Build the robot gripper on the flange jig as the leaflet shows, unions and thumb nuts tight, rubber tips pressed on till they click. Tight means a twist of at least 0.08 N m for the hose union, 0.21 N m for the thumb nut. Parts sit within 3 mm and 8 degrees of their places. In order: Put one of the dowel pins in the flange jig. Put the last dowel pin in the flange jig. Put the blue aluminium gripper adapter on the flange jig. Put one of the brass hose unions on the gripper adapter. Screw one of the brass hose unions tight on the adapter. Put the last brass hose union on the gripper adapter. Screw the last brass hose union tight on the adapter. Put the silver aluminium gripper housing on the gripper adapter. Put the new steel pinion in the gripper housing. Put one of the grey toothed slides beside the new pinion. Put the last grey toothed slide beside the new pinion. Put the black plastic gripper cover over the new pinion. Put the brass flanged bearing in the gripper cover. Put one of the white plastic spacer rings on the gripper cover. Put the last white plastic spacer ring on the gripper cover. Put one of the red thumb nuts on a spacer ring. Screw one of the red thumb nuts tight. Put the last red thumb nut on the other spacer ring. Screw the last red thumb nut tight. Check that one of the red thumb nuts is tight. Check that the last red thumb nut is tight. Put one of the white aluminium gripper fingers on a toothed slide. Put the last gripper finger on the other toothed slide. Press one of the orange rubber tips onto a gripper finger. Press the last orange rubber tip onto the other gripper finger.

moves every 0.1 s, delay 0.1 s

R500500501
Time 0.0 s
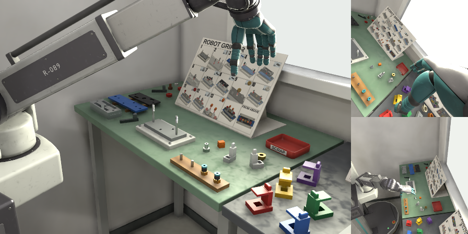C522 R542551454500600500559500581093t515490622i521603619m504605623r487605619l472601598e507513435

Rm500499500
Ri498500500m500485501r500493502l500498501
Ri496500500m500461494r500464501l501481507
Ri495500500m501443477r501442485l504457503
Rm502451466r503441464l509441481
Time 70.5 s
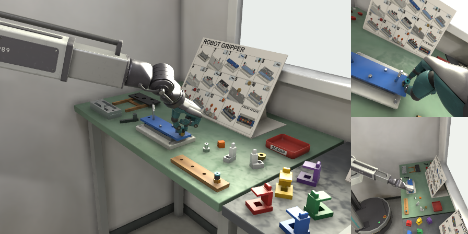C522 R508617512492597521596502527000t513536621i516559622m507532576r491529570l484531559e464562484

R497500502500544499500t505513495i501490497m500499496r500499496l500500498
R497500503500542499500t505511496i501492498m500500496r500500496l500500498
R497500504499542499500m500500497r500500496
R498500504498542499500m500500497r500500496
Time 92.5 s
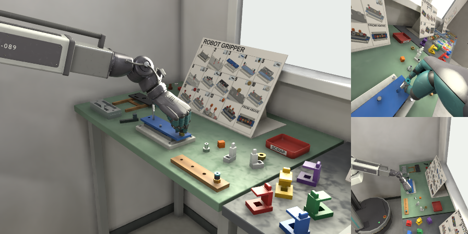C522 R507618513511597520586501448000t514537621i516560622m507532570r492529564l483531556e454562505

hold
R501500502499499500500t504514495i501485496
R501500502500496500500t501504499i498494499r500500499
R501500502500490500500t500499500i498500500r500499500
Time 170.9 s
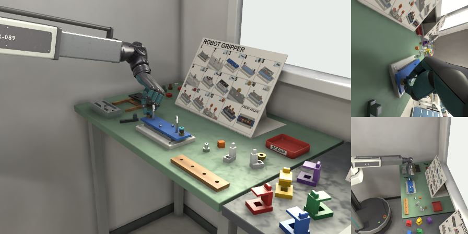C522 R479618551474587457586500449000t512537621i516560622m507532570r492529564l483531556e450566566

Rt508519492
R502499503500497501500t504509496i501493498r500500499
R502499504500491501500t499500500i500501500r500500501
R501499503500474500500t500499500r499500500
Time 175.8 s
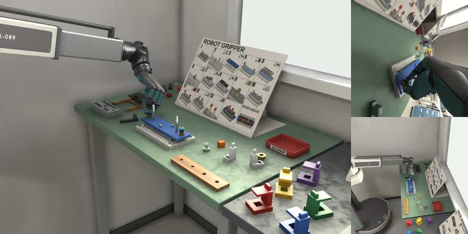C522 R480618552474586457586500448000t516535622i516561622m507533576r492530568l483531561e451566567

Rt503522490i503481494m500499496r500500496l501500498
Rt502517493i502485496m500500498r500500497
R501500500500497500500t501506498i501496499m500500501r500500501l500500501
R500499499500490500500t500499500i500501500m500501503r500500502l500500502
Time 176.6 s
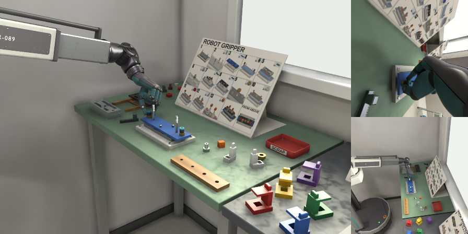C522 R479618552505586450599501511000t516533622i516563622m507534576r492529568l483531560e436565555

R496500497501448500500t500497499i500502500
R497500497501448500500
R497501497501453500500t499497500i499501501m500501503r499500503l500500502
R498502497501460500500t499496500i499502501r499501505
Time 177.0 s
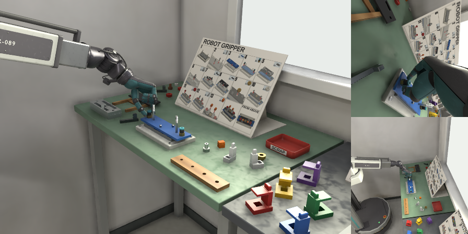C522 R479618551536586465568501573005t516529622i516565623m507534577r492529570l482531561e427564532

R499502497502464500500m499501503r499502505l500500506
R500503497502468501500i500502500m499502507r500501506l500501507
R501503497501470500500m499502507l500501504
R501503497501471500500m500501506r500500502l500501502
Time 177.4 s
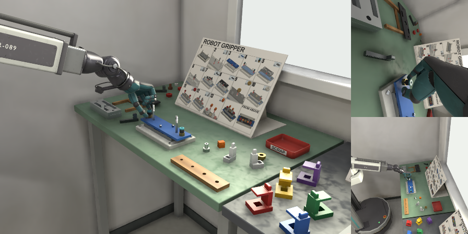C522 R479619551547587483533501594010t515527622i515567623m506536584r492531577l482532567e431565518

R501502498501476500500r500500501l500501502
R501501500501486500500l500501503
hold
hold
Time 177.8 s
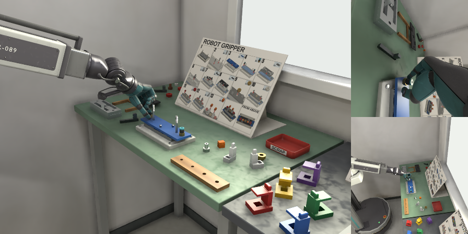C522 R479619550550586494511500599010t515527622i515567623m506536587r492531578l482533570e435565513

R501500501501501501500i500498500
R501501501t500504500i501495499l500500501
R501501501500501501500t500507500i501494499
R501500501500502501500t500504501i500498500
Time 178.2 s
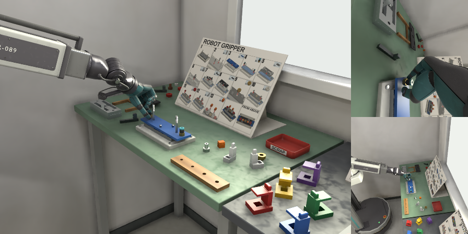C522 R479620551549587494513500599004t515531622i516563622m506536587r492531578l482532570e435566513

R500500501500508500500t500504500i499505500
R500500501500516500500t501505498i500499500
R500501502499522500500t502516494i502486497m500499497r500499497l501499498
R501501503499525500500t503526488i504473491m500498496r500499496l501499496
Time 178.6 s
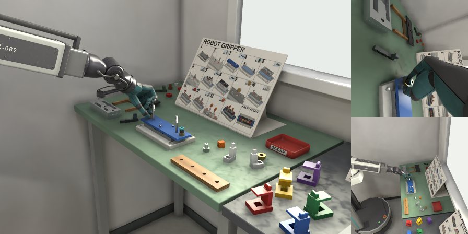C522 R479620550545587482537501593000t515534621i516563622m506535585r492530577l482532569e431565517

R501500504500528500500t504529485i505470488m500498496r500499496l502499496
R501500504500532500500t505530485i506470488m500498496r500499496l502499496
R502499504499539500500t506532484i506469487m500498496r500499496l501500496
R503499504499545499500m500499496r500499496l501499496
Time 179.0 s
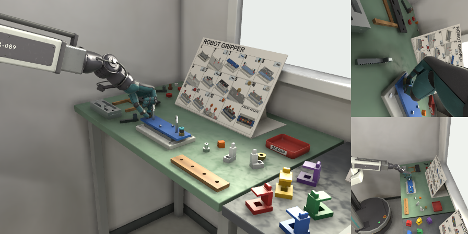C522 R479620551530588462578501563000t514536621i516561622m507533580r492529572l483531563e428566531

R504500504499549499500m500499496r500499496l501499496
R504499504499540499500m500499496r500499496l501500496
R502499503498522500500t508532483m500499496r500499496
Rm500499496r500499496
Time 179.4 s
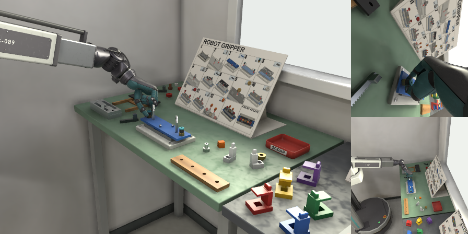C522 R479619551511587452597501522000t510537621i516560622m507532576r492528568l484530559e432566548

R500501502t511530485i505472489m500500496r500500496l500500499
hold
Rt506517493i502484495m500500499r500500499
Rt501502499i500498499m500500502r500500501
Rt500499500i500501500
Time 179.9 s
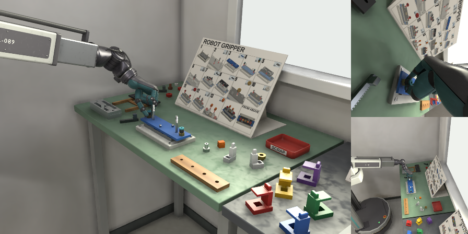C522 R479619551510587451598501522000t510536621i516561622m507532572r492528566l484531557e432566549

Rr500500501
Rt501500500l500500501
Rt501499500i500501500
Rt502496499i500504500
Rt505491500i500508500m500501503r499501505l499501504
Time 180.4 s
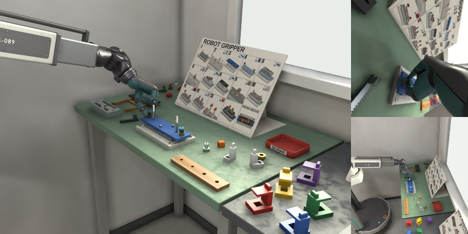C522 R479620551510587451598501522000t509533621i516563622m507532574r492528568l484530558e432566549

Rt506490501i499508501r499502505l499500505
Rt504495501m500503509r499502507l499501510
Rr500502506l500501508
Ri500499500m500502507r500501503l500501506
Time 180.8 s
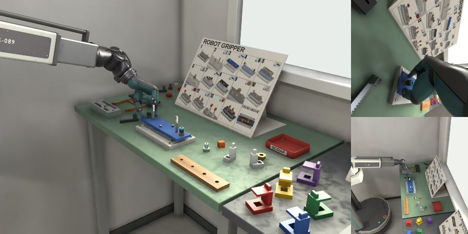C522 R479620551510587451598501522013t515525622i515572623m507534581r491530575l482531566e432566549

Ri500498500r500501502
Ri500498500m499501503l500501502
hold
Ri500499500m500501501
hold
R500500500500489499500t500502501i500498500
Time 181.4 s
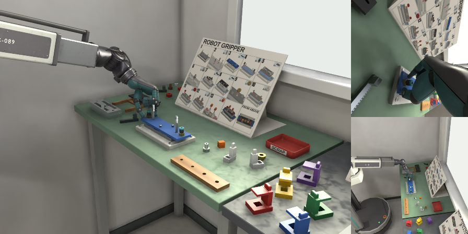C522 R479620551510587451598501522013t515525622i515570623m506536587r491531578l482532570e432566549

R498501498501467499500t500501500i500497500m500500499r500500499
R496501496501454499500t500502500i500499500m499500500
R496501496501456499500
R498501497501462500500m500500501
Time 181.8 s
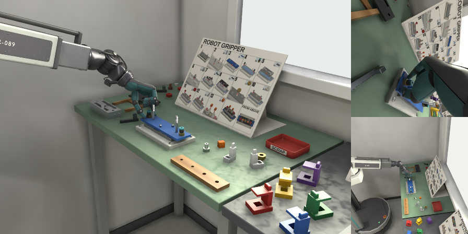C522 R479620551532587461577500564010t515527622i515568623m506536586r491531578l482532570e427566531

R500501498501468500500
R502500498501480499500
R502500499
hold
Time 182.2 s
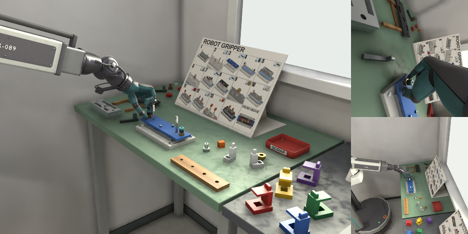C522 R479620551544586476548499588010t515527622i515568623m506536587r491531578l482532570e428566522

hold
R500501501500500501500t500503500i500495499
Rt501504500i501494499
Rt501505500i501496499
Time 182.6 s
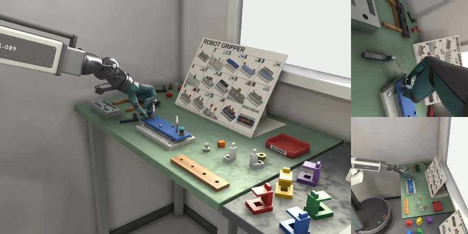C522 R479620551544587476548500588006t514529622i515564622m506536587r491531578l482532570e428566522

Rt501505500i500505500
Ri499506501
R500501501500501500500t501505500i499507501
R500501501500507500500t502507498i501496500m500500499
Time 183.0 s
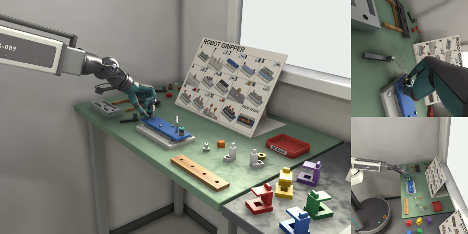C522 R478620551544587476548500587006t514532622i515571623m506536587r491531578l482532570e428566522

R501501502500514500500t503518493i502482496m500498496r500499496l501499497
R502501503500523500500t505528486i504470491m500498496l501499496
R503500504499530500500t506530484i505472489m500498496r500499496
R503499503499533500500t507531484i505471489m500498496r500499496l501499496
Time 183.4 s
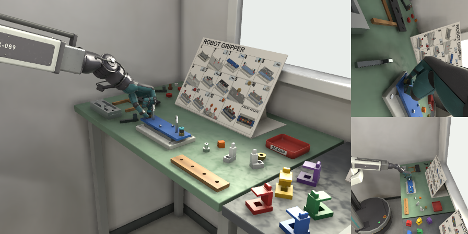C522 R479620551531587462577501564000t513535621i516563622m506534583r491530575l483531566e427566532

R503500503500534500500t507531483m500498496r500499496l501500496
R503500503500533500500m501499496r500499496l501500496
R503500502499531500500t509532483m501499496r500499496l501500496
R502501501499520500500t511529485m500499496r500499496l501500496
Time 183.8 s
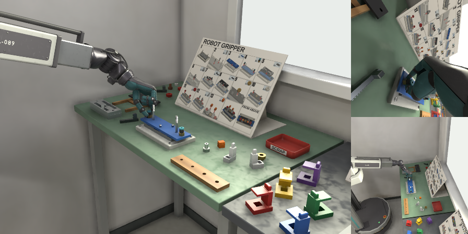C522 R479620551513587453596500528000t509538620i518562622m507533579r492529570l483531561e431566547

R501501501499508500500m500499496r500499496
R500501500499502500500t513529484m500499496r500500496l500500498
Rm500499496r500500496
Rt510523489i501479492r500500498
